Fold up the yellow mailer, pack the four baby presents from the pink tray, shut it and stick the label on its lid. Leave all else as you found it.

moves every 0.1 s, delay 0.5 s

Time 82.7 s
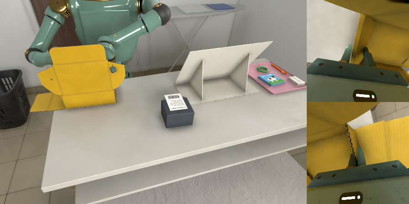C538 R392653451505596474401501485002e336619509 L447645467499600501402499480033e509562492

L503504501
L503502500
hold
hold
L504501500500500499466
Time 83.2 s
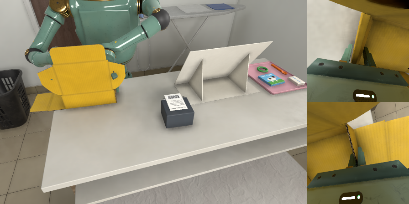C538 R392653451505596474401501485002e336619509 L448652467499600501402500480034e508567492

L505501501
R499506500 L507501501
L503501500
hold
hold
hold
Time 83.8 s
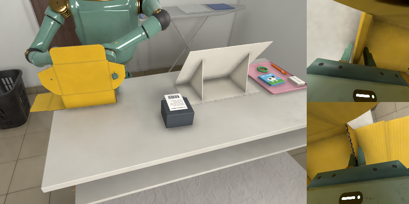C538 R392653451505596474401501485002e336619509 L448651467499600501402499480022e510567492

hold
hold
L500502499
L500503500
L500505500
L499506500
L499508500
L499509500
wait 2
R500504500501498501515
R500502500502496501512
R499501500
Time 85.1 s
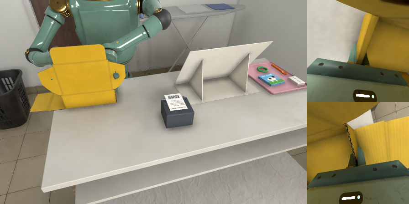C538 R392653451505596473401501485002e336619509 L449651468500600501402500480009e510567492

R499497501
R498488504502500500500
R498478508504500501500
R496471512505500501500
R493468516507500501500
R489469521508500502500
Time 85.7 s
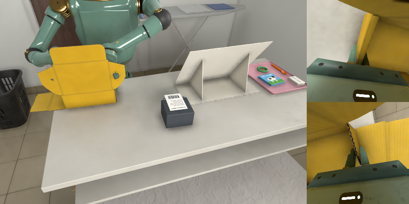C538 R392652452505597475402501482014e336618508 L449651468500600501402500480009e510567492

R484472527509500502500
R477479533510500501500
R473486538509500501500e469477515
R473496543507500501500e470486524
R477506543506500501500e473491528
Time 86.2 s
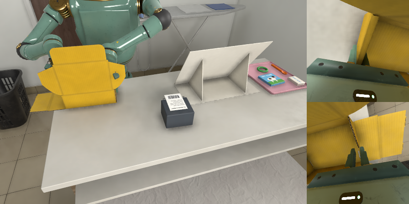C538 R388637460503599484402500482014e329606502 L449651468499600501402500480009e510567492

R486514530e484499522
R495521515e495509514
R502529506e503518511
R504531502501500500500e507521509
R501520495e506514505
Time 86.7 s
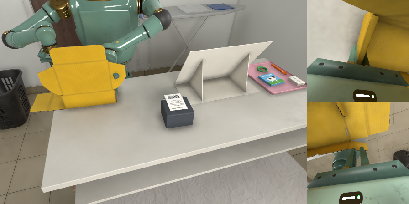C538 R376631482502600497402501482014e312595512 L449651468499600501402500480009e510567492

R497507487
R495500482
R495499481
R497499483
R499499486
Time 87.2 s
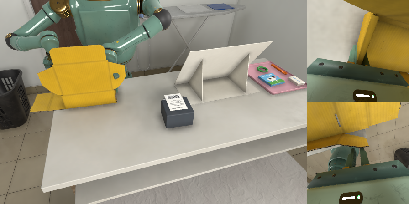C538 R375644485501600499402501482014e313603518 L449651468500600501402500480009e510567492

R499499487
R500499487
R502499487
R504498486
R506498486
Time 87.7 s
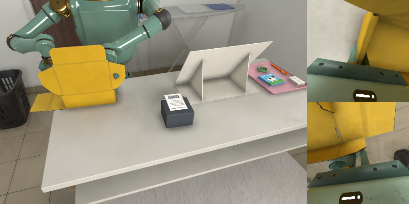C538 R374644477501600499402501482014e315603515 L449651468500600501402500480009e510567492

R508499487e512505490
R511500488
R513500488
R515499490
R516499493
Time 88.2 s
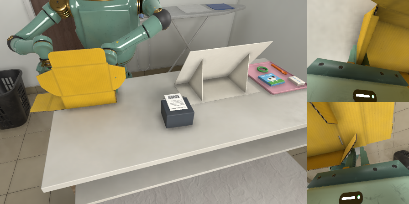C538 R375643470501600499402501482014e317603512 L449651468500600501402500480009e510567492

R516500495
R516499496
R517500498
R518500500
R519501504e513503493
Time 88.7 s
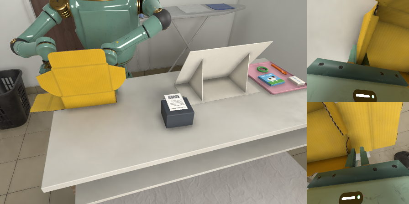C538 R382642464501600499402501482014e325605504 L449651468500600501402500480009e510567492

R519501507e513504494
R517501510e509503496
R514501512e506501497
R512501514e504501498
R510502514e503502499
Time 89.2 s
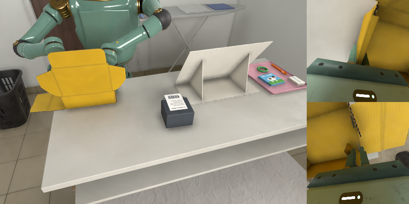C538 R392642464501600499402501482014e332606499 L449651468500600501402500480009e510567492

R506502509e502501500
Re501500500
R500500500
hold
hold
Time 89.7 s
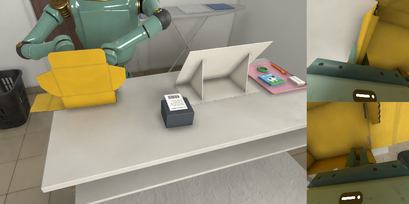C538 R400642471501600499402501482014e335607498 L449651468500600501402500480009e510567492

hold
R499500498
hold
hold
hold
R496494492500500500540
